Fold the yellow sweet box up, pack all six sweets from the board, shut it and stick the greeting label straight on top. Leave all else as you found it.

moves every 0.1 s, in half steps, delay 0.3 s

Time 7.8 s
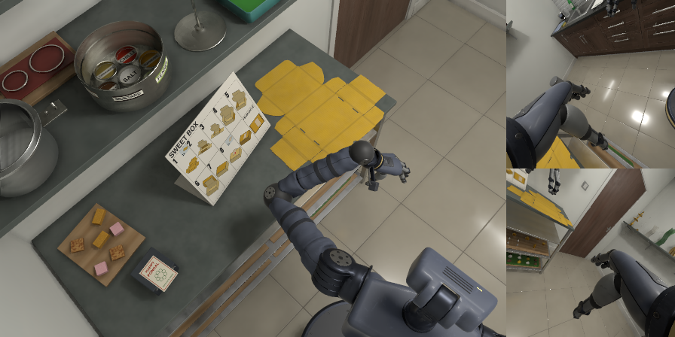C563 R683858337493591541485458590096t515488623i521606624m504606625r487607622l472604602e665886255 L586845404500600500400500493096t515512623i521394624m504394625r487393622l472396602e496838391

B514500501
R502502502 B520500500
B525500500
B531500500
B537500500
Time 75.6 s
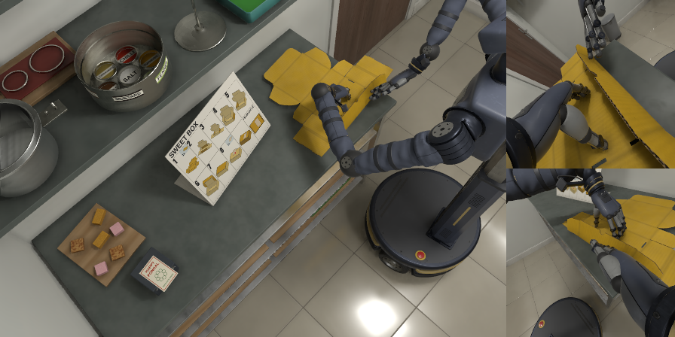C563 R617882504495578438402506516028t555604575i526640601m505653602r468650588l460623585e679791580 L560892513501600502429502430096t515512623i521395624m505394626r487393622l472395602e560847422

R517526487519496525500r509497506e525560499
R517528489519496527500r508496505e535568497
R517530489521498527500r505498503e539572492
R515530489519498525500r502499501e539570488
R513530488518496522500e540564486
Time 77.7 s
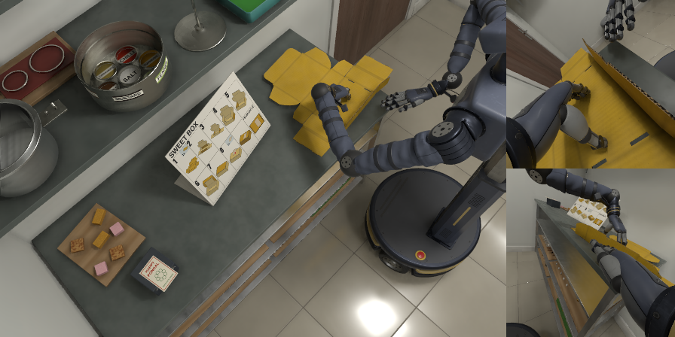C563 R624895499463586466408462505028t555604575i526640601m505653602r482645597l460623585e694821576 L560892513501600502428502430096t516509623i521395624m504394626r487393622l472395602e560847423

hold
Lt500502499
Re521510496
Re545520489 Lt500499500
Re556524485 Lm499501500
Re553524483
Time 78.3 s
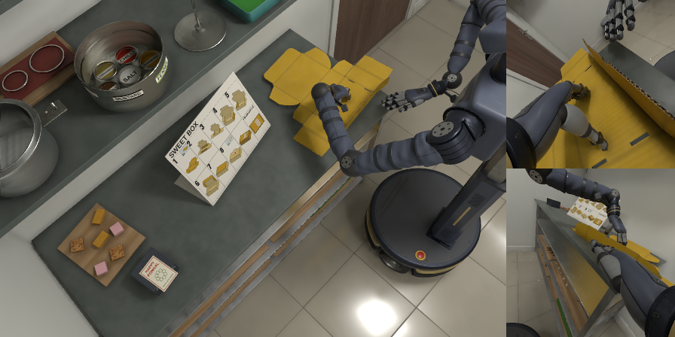C563 R624895499463586466408462505028t555604575i526640601m505653602r482645597l460623585e696822576 L560892513501600502428502430096t515513622i521395624m504394626r487393622l472395602e560847423

Re549524482
Re547522481 Lt500500501
Re543522481
Re539520480
Re537520479
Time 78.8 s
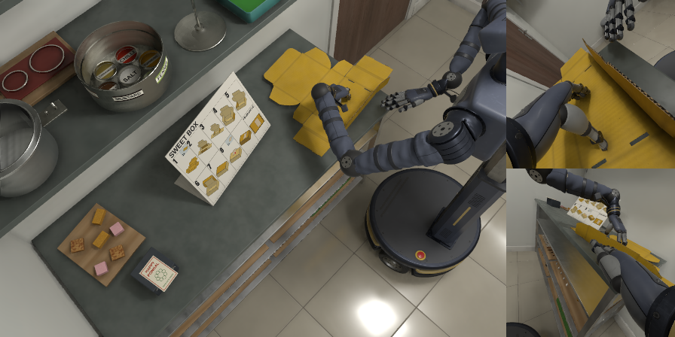C563 R624895499463586466408462505028t555604575i526640601m505653602r482645597l460623585e709828571 L560892513501600502428502430096t515512622i521395624m504394625r487393622l472395602e560847423

R500500502e535518479 Lt501495501i500504501m500505501r500502500l500502501
R507490506 L500504498t500487502i500516502m500513501r500511500l501508504
R514476511 L500494498t500485501i500516501r500512500l501508504
R525460518 L498480498t500485501i500512500m500513501r500511500
R536450524 L498462498t500488500i500504500m500512500r500512500l500506503
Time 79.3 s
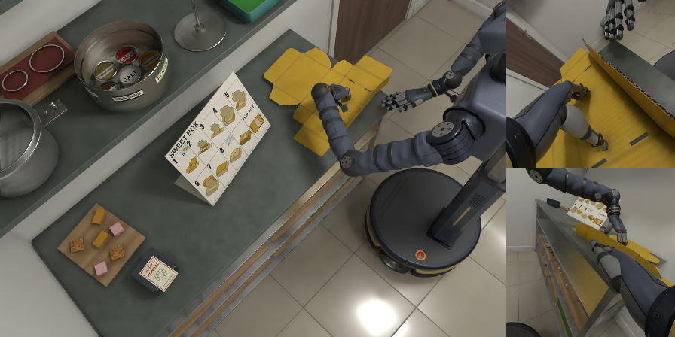C563 R625895499463586466408462505028t555604575i526640601m505653602r482645597l460623585e718832567 L560892513501600502428502430096t515511623i521397625m504394625r487395622l472397603e560847423

R539444527498500500500 L500440498500488500500t500494500i500505500m500511500r500511500l500511503
R537444528496500499500 L500424498500476500500t500495500i500505500m500505500r500504500
R524452534486500497500 L500414500500470500500t500497500i500501500r500503500
R510462541477498495500 L498416500500468500500t501480498i500508500m500504499
R501474535478498495500 L502442500500474500500t500498500i500502500m500502500
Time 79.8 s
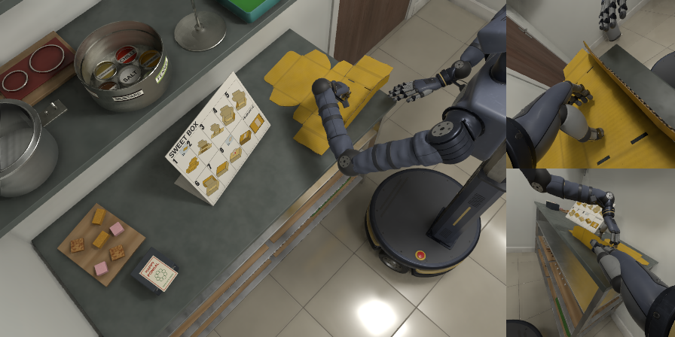C563 R633883505463586465408462506028t555604575i526640601m505653602r482645597l460623585e730816568 L560882513500600500433500426062t515491624i521415625m504415626r487415622l473412609e557844421

R499486522487498495500 L504470501500484500500t500504500i500500499
R499490514491498496500 L506486499500490500500i500497500e495494493
R497488512490498498500 L506490499500490500500
R498488508490500500500e517506487 L506492499500490500500
R500490510492500498500e522510484 L508492502500492500500
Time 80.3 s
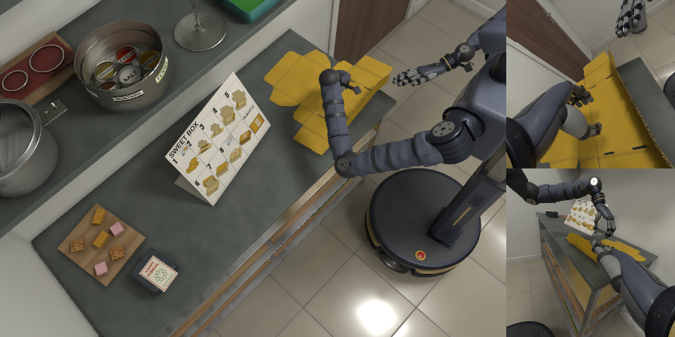C563 R635874513467581451406467510028t555604575i526640601m505653602r482645597l460623585e736806567 L560866513500600501451500413055t515488624i521418625m504417626r487417622l473415609e555841418

R505492515493500496500e524508483 L508490502500490500500
R502490521491500496500e522508482 L510488500502488500500
R501488523487498495500 L511488498502484500500
R501482525487498495500 L512486501500484500500
R501480525484500497500e512498492 L516488501500482498500
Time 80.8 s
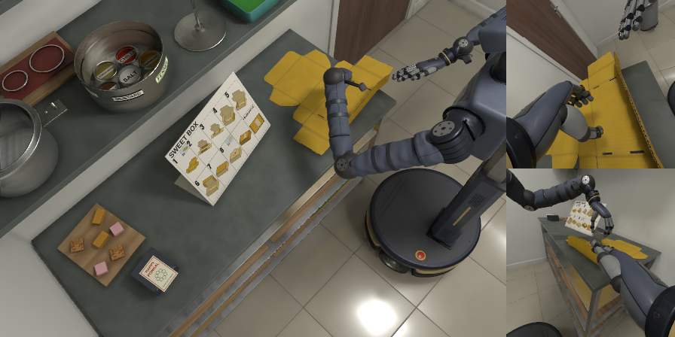C563 R636872515469578445405470511028t555604575i526640601m505653602r482645597l460623585e741808563 L562864513499600501459500409057t515489624i521417625m504417626r487417622l473415609e554841417

R501476533478498495500e512502490 L520482502502476500500
R504472540473498492500e510506490 L524478501502470500500
R503466546473498492500e508508491 L527476500502466500500
R501468543471496492500e506518491 L527478500502466500500
R501468543471496492500e502524492 L525474499502468500500
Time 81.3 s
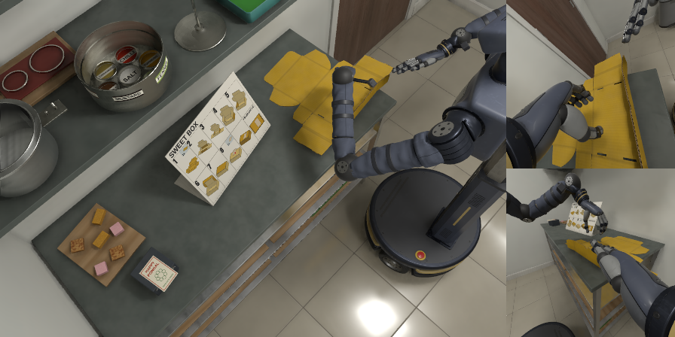C563 R636866523473569433404477514028t555604575i526640601m505653602r482645597l460623585e744808561 L566860513499600502477502403057t515489624i521417625m504417626r487417622l473415609e555842416

R503470542473498492500e502528490 L524476501502468500500
R503470542473498492500 L525476499500466500500
R503468542471496492500e493528496 L527474500500466500500
R503468544471496492500e491538496 L526478502502468500500
R503470542471496492500e489540496 L526478502502468500500
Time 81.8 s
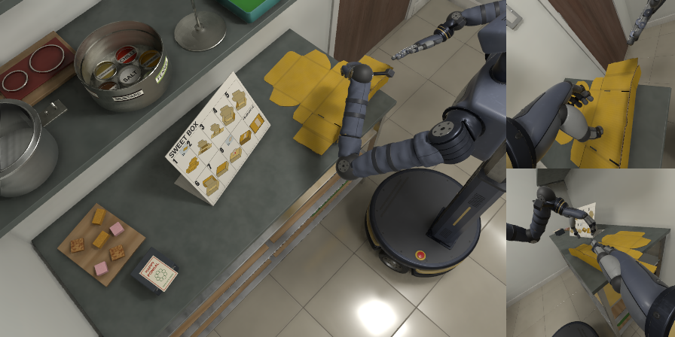C563 R637857534479551416402488517028t555604575i526640601m505653602r482645597l460623585e745813559 L573854513498600503508504400057t515489624i521417625m504417626r487417622l472415609e557843420

R503468542471496492500e484538497 L526476502502466500500
R503468542471496492500e482536496 L526474502500466500500
R503470542473498492500e480536498 L527476500500468500500
R503472542473498492500e478536499 L527476500502468500500
R502470539471496492500e476538499 L527476500502468500500e506480550
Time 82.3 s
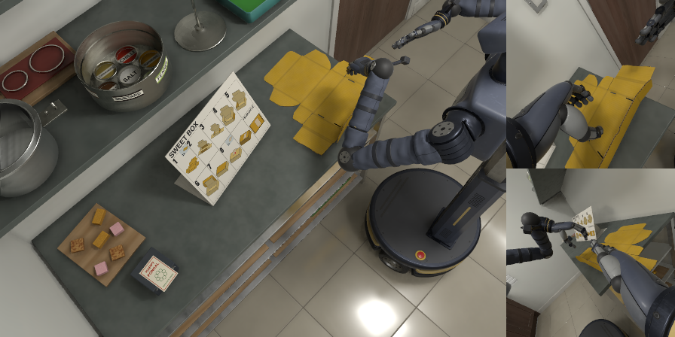C563 R639847545486528405401499515028t555604575i526640601m505653602r482645597l460623585e741823558 L580847513497600504539505408057t515489624i521417625m504417626r487417622l472415609e560844430

R500470539471496492500e471536500 L526474502500468500500e489454551
R501470541471496492500e471534500 L528474504500468500500e455400546
R502472539473498492500e471530500 L526478503500470500500e443362539
R502476531479498493500e478524499 L516482499500474500500e457374530
R502482521485498495500 L511488498500480500500e479414522
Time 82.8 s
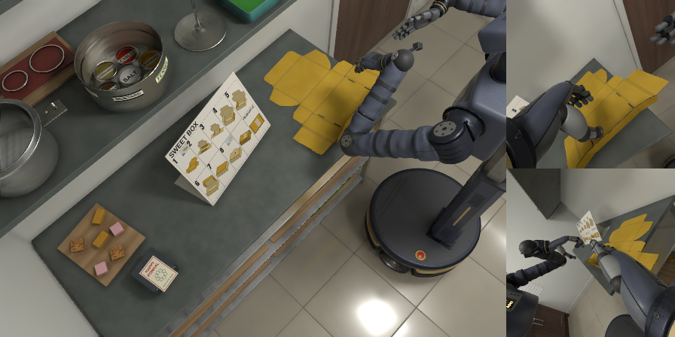C563 R640838556489503401401510511028t555604575i526640601m505653602r482645597l460623585e734832558 L587840514496600505565506424057t515489624i521417625m504417626r487417622l472415609e558833443

L507492497
L502496498
R500500500
hold
L500502500
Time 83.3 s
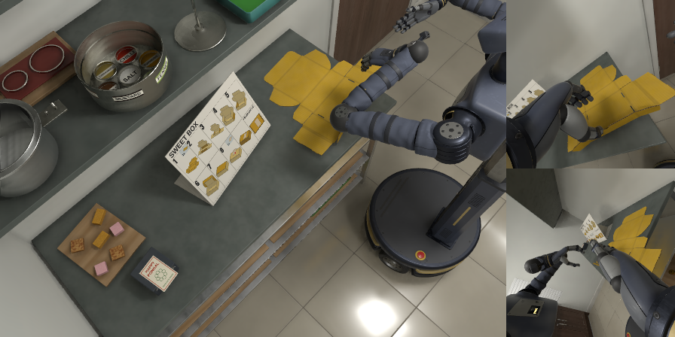C563 R640833562491489401402516507028t555604575i526640601m505653602r482645597l460623585e731835558 L591837514494600504577507436057t515489624i521417625m504417626r487417622l472415609e552814448

R500508498e498514498 L500508500e498502500
R500522498e498528498 L500522500e498516500
R500536500e498540498 L500534500e500534500
R500546502e498544498 L500546500e500544498
R500550500e498544498 L500550500e500546498
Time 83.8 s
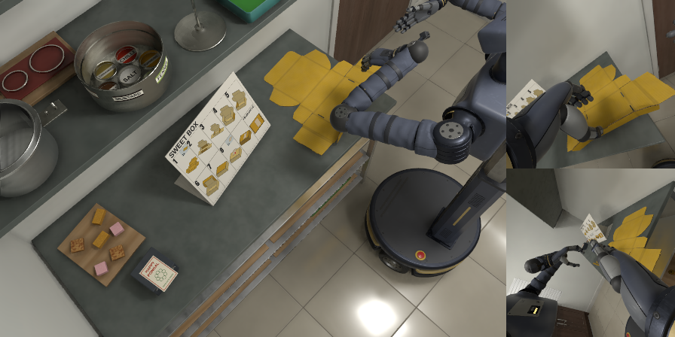C563 R640835562491489401402516507028t555604575i526640601m505653602r482645597l460623585e731838558 L591838514494600504577507436057t515489624i521417625m504417626r487417622l472415609e552815448

R500546498e500542500 L500546500e500542498
R500544498e500542500 L500544500e500542500
R500542500e500542500 L500542500e500542500
R500540500e500542500 L500540500e500542500
R500538500e500540500 L500538500e500540500
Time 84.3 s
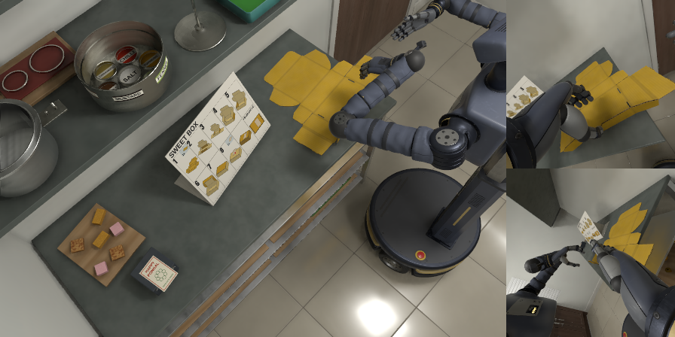C563 R640847562491489401402516507028t555604575i526640601m505653602r482645597l460623585e730850557 L591851514494600504577507436057t515489624i521417625m504417626r487417622l472415609e552827447

R500538500e500538500 L500538498e500540500
R498538500e498538502 L498538498e500540500
R498538500e500540502 L498540498e500540500
R500538500e500542500 L500540500e500540502
R500532500e502538500 L500532500e499536504
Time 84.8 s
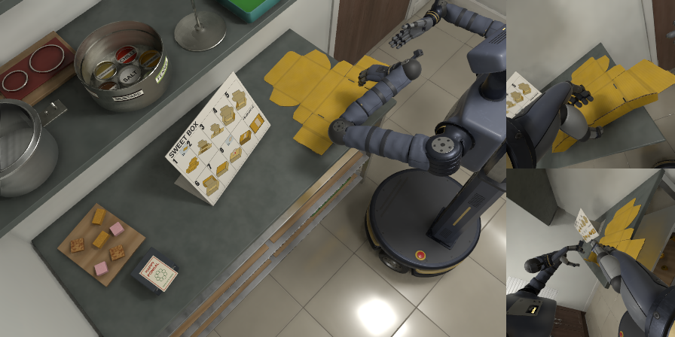C563 R640858562491489401402516507028t555604575i526640601m505653602r482645597l460623585e730861557 L591861514494600504577507436057t515489624i521417625m504417626r487417622l472415609e552838447

R500520500e502528502 L500518500e499524504
hold
R500500498 L500500500
hold
hold
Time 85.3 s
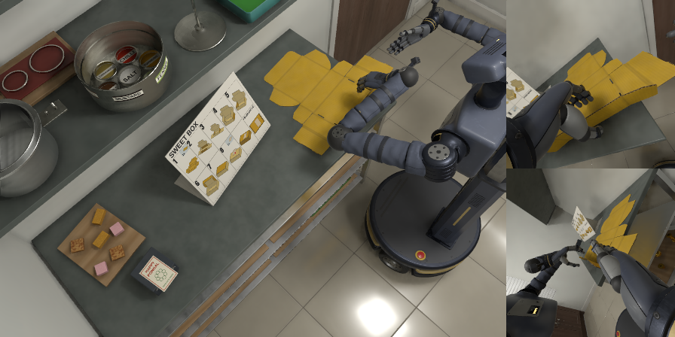C563 R640866562491489401402516507028t555604575i526640601m505653602r482645597l460623585e731869558 L591869514494600504577507436057t515489624i521417625m504417626r487417622l472415609e551846448

hold
L498510502e497498495
L495518503498498498500e493494492
L489526504e490488488
L487534505497500495500e489484485
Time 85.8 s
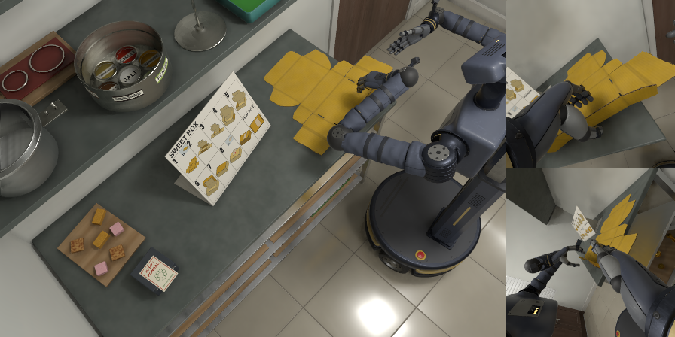C563 R640866562491489401402516507028t555604575i526640601m505653602r482645597l460623585e731869558 L591870514494600504576507436057t515489624i521417625m504417626r487417622l472415609e551846448

L489536506e489480485
L493534505e492478490
L498532502e493480494
L500530500
L500530500
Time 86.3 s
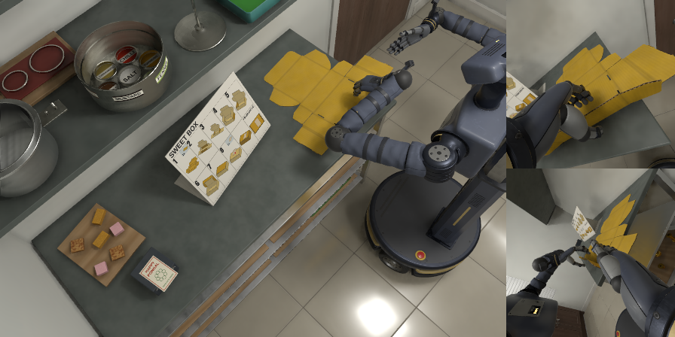C563 R640866562491489401402516507028t555604575i526640601m505653602r482645597l460623585e731868558 L588878515497600502577504436057t515489624i521417625m504417626r487417622l472415609e549841445

L498528500
L498524498
L500518498
hold
hold
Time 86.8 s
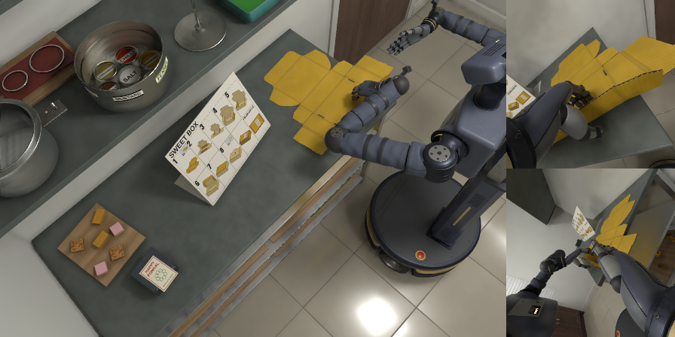C563 R640866562491489401402516507028t555604575i526640601m505653602r482645597l460623585e731869558 L588887515497600502577504436057t515489624i521417625m504417626r487417622l472415609e549843444

hold
L500500500t500494500i500505500m500505500r500505500l500505500
hold
Li500505500m500505500r500505500l500505500
Lt500496500i500505500m500506500r500505500l500505500
Lt500496500i500505500m500506500r500505500l500505500
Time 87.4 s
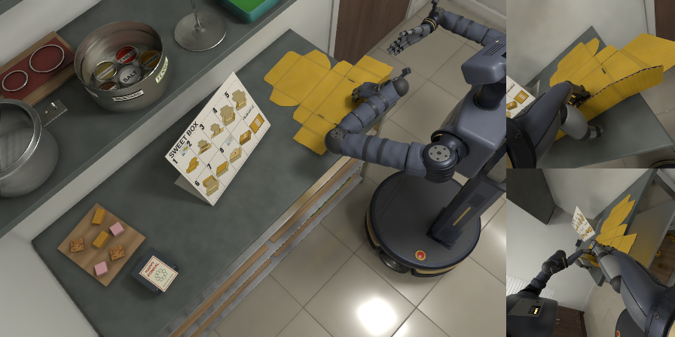C563 R640866562491489401402516507028t555604575i526640601m505653602r482645597l460623585e731869558 L588887515497600502577504436049t515485624i521421626m504421626r487420622l473419609e549844443

Li500505500m500506500r500505500l500505500
Lt500496500i500506500m500506500r500506500l500505500
Lt500496500i500505500m500506500r500506500l500505500
Lt500496500i500506500m500506500r500506500l500505500
Lt500496500i500506500m500506500r500506500l500505500
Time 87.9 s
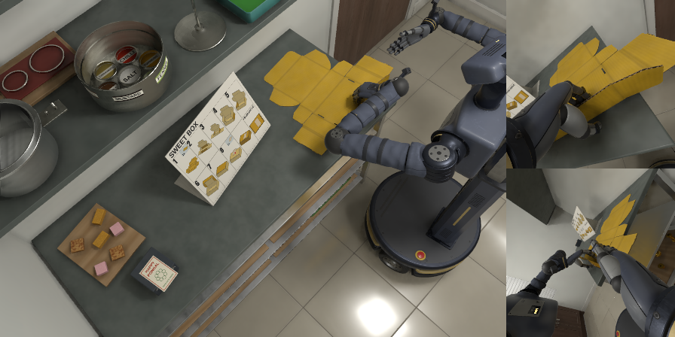C563 R640866562491489401402516507028t555604575i526640601m505653602r482645597l460623585e731869558 L588887515497600502577504436036t515480624i521429626m504429626r487428622l472426609e549844443

Lt500496500i500506500m500506500r500506500l500505500
Lt500495500i500506500m500506500r500506500l500505500
Lt500495500i500506500m500506500r500506500l500505500
Lt499495500i500506500m500506500r500506500l500505500
Lt499495500i500506500m500506500r500506500l500505500
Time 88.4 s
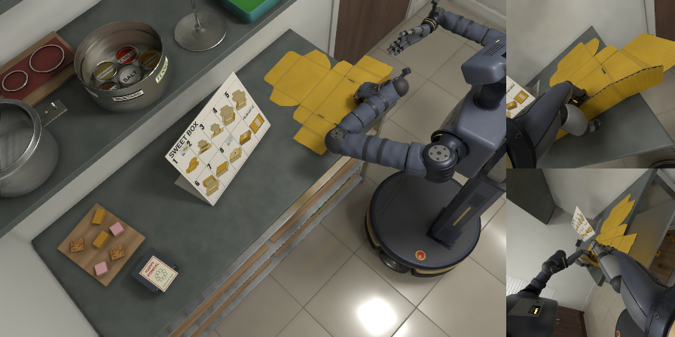C563 R640866562491489401402516507028t555604575i526640601m505653602r482645597l460623585e731869558 L588887515497600502577504436018t516473624i521439626m504440626r487439622l472435609e549844443

Lt500495500i500506500m500506500r500506500l500505500
Lt500495500i500506500m500505500r500506500l500505500
Lt500495500m500503499l500505500
Lt500495500m500501499l501505500
Lt500496499i500504499m500503499r500504499l501506500
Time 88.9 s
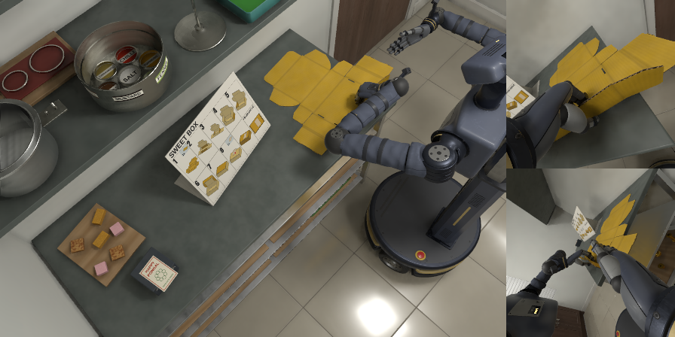C563 R640866562491489401402516507028t555604575i526640601m505653602r482645597l460623585e731869558 L588887515497600502577504436003t515466625i521447626m504448626r487447622l472443609e549844443

Lt501489496i499508497m500505498r500505499l500505500
Lt502482493i499511496m500507497r501504498
Lt502479491i499511495r501504498
L504500499t502478491i499511495m501506497
L515500499t502479492
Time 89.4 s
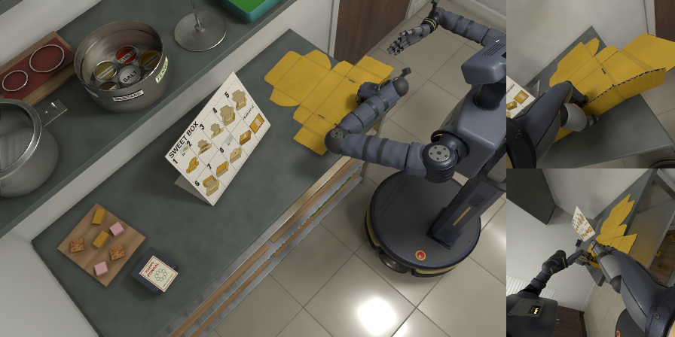C563 R640866562491489401402516507028t555604575i526640601m505653602r482645597l460623585e731869558 L588887515497600502577504436000t515464625i521451625m504450625r487451622l472450609e549844443

L527500498500502498500e507498514
L538500496500506498500
L542500495500506500500
L544500493500506500500
L546500495500506500500e514494530
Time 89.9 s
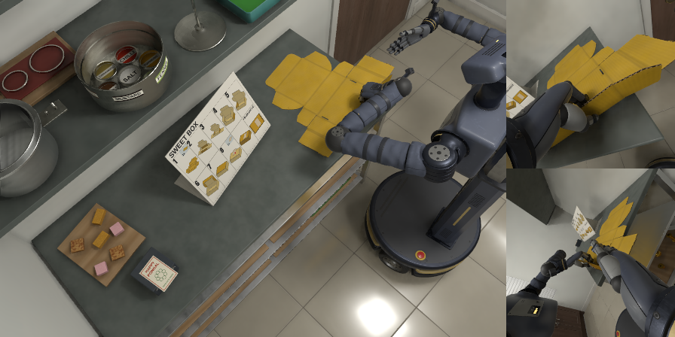C563 R640866562491489401402516507028t555604575i526640601m505653602r482645597l460623585e731868558 L593887515498600503576503435000t516463624i523450625m504451625r487452621l472451609e550843446

L546500495500506500500i497513495e513478534
R502500500 L546498495500506500500e515478534
L546498494498506500500e517482534
L540500494498506500500e516480530
L529500496500506500500e513478523
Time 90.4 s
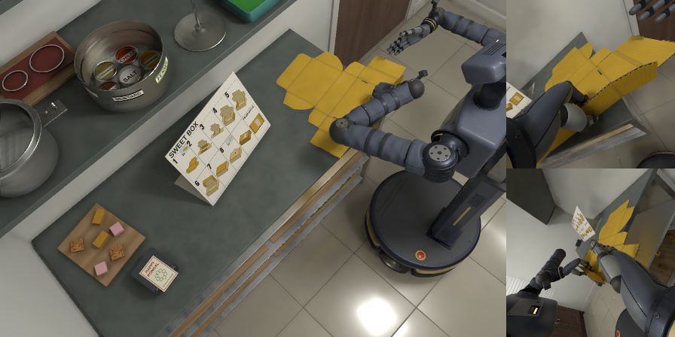C563 R640866562491489401402516507028t555604575i526640601m505653602r482645597l460623585e731869558 L605887513497600503572504431000t516463624i522450626m504451625r487453621l472451609e554841454

L519500498m500504498r501500500
hold
hold
hold
L500500500500504500500t502469486i497518492m501507497
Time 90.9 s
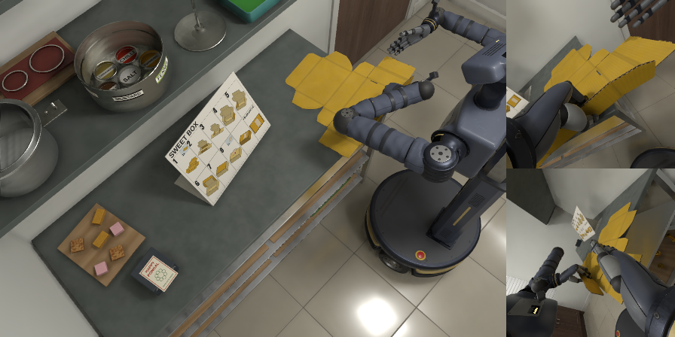C563 R640866562491489401402516507028t555604575i526640601m505653602r482645597l460623585e731869558 L612887512498600503569504428000t516463624i522450626m504451625r488453621l472451609e557838459

L500500500500506500500t504463480i497523489m501509495r500502499
L498502500500510500500t504462479r500503498
L498504502500512500500t504461479i496524488m502510495
L498504502500514500500r500502499
L500502502500512500500e490488490
L500502500500510500500
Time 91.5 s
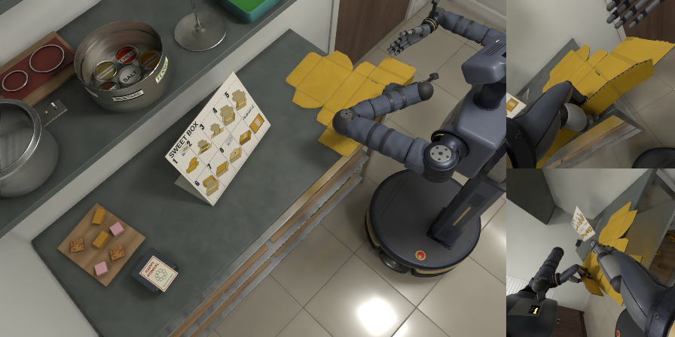C563 R640866562491489401402516507028t555604575i526640601m505653602r482645597l460623585e731869558 L612888512498600503565504424000t516462624i521450626m503452625r488454620l472451609e556837458

L500502500498508500500
hold
hold
hold
R494500507494500499500 L500500500500504500500t500479492i498513495m499505498
